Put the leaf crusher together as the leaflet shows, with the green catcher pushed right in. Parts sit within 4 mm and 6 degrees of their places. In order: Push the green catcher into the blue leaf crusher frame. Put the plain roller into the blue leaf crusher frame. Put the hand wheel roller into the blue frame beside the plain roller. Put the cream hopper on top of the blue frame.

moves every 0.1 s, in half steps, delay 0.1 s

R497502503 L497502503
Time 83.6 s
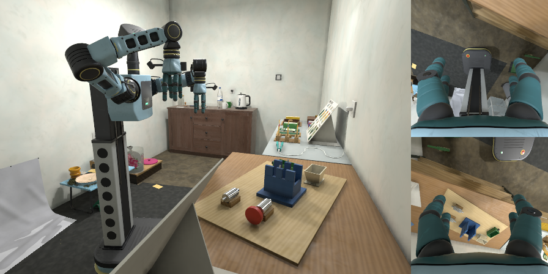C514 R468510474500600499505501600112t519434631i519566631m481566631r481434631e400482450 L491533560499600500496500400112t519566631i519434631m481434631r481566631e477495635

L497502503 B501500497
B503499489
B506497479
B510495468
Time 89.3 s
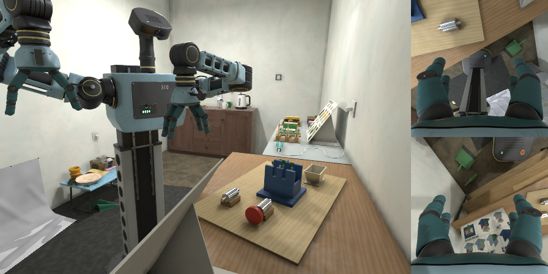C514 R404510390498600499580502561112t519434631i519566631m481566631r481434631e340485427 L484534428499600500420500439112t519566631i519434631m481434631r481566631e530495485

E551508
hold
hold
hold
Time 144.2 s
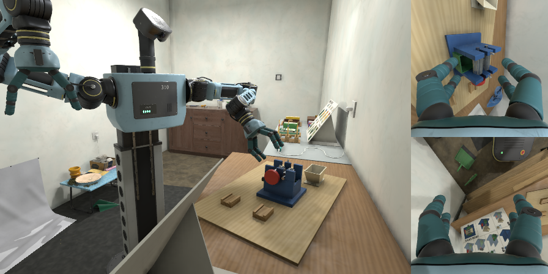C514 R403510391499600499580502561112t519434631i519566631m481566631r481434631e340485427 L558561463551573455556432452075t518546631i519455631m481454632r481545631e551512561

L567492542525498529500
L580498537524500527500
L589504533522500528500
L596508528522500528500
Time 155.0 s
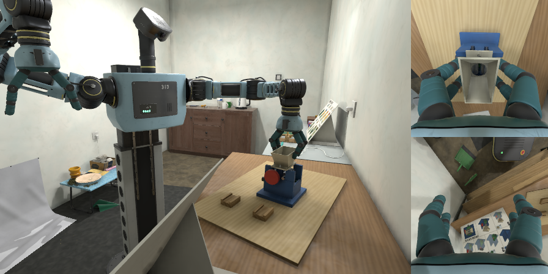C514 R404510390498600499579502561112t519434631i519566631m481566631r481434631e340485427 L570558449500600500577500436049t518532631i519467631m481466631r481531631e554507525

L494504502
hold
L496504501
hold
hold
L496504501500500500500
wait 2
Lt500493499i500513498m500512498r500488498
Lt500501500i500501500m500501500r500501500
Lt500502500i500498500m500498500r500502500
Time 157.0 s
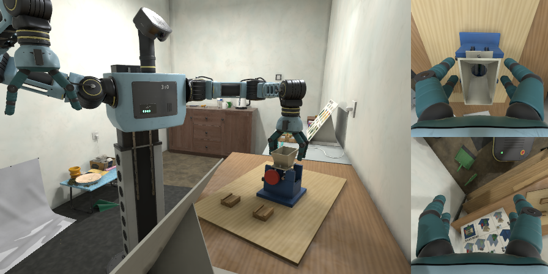C514 R404510390498600499580502561112t519434631i519566631m481566631r481434631e340485427 L570559449500600500577500436083t518550631i519450631m481450631r481550631e554507525

L494486500t500512500i500488500m500488500r500512500
L493470499t500516500i500484500m500483500r500516500
L496450500t500514500e497478486
L496438501
L497430508
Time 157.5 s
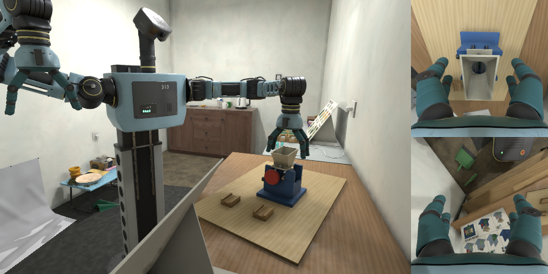C514 R404510390498600499580502561112t519434631i519566631m481566631r481434631e340485427 L570556449500600500577500436111t518564631i519437631m481436632r481563631e554506525

L496430517r500501500
L496434538
L496442560
L497454577
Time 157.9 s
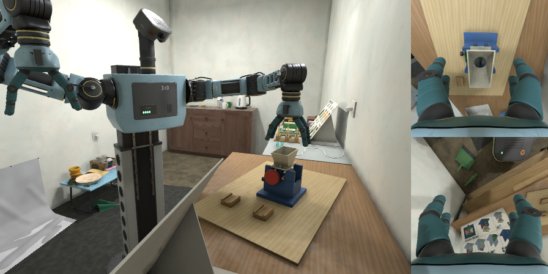C514 R403510390498600499579502561112t519434631i519566631m481566631r481434631e340485427 L570546450500600499577500436112t518566631i519434631m481433631r481566631e554502526

L497466583
L496478586
L497484583
L496490581
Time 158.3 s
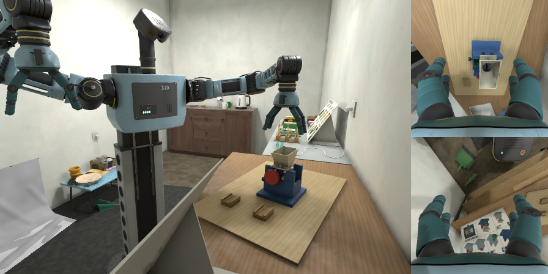C514 R403510391498600499580502561112t519434631i519566631m481566631r481434631e340485427 L570539463500600499577499436112t518566631i519434631m481433631r481566631e555501537

L497492583
L496494586
L495494590
L496496586
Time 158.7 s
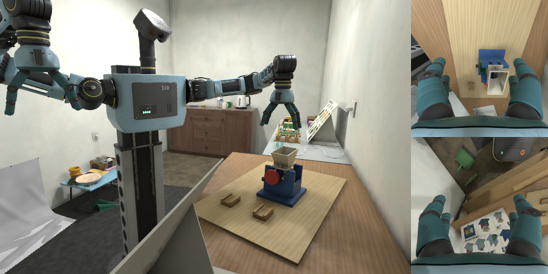C514 R403510390499600499580502561112t519434631i519566631m481566631r481434631e340485427 L571537474500600499577499436112t518566631i519434631m481433631r481566631e554502549

L497498577
L498500559
L498500542
L497500525
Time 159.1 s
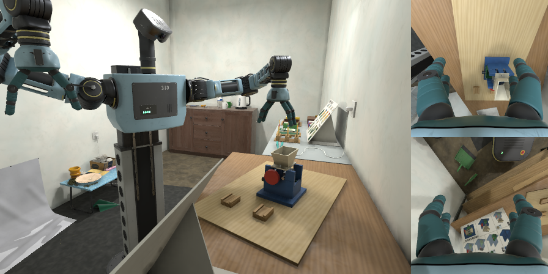C514 R403510391499600499580502561112t519434631i519566631m481566631r481434631e340485427 L571537487500600499577499436112t518566631i519434631m481433631r481566631e551504560

hold
L496500506
hold
hold
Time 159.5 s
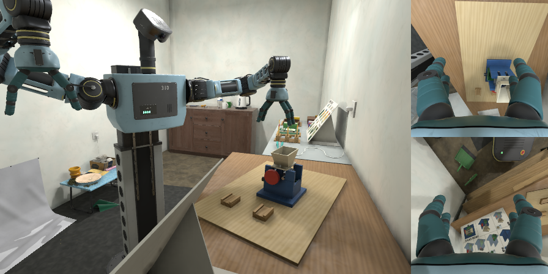C514 R403510390498600499580502561112t519434631i519566631m481566631r481434631e340485427 L571537491500600499577500436112t518566631i519434631m481433631r481566631e550504562

hold
hold
hold
hold
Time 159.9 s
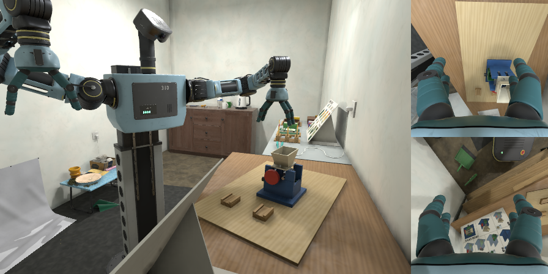C514 R403510390498600499580502561112t519434631i519566631m481566631r481434631e340485427 L571537491500600500577500436112t518566631i519434631m481433631r481566631e550504562

hold
hold
hold
hold
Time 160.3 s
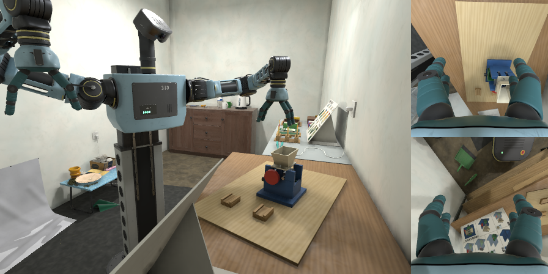C514 R403510390498600499580502561112t519434631i519566631m481566631r481434631e340485427 L571537491500600500577500436112t518566631i519434631m481433631r481566631e550504562

done
